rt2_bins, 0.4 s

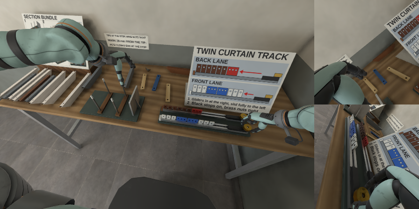R 457 -314 53, 0 0 -100, 63 77 0, 18, tips 15 19 105, 12 62 106, 5 37 58. L 468 203 262, 7 -22 -97, -99 8 -9, 81, tips 13 10 103, 18 -87 105, 4 -89 105. Base. Head 12 46. Camera 122 16 551, 61 14 -78, 20 -98 -2

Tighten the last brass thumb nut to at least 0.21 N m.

0 128 128 128 128 128 128 217 112 134 127 143 122 127 128 128 128 128 128 128 128 128 128 0 128 128 128 128 128 128 128 128 128 128 128 128 128 128
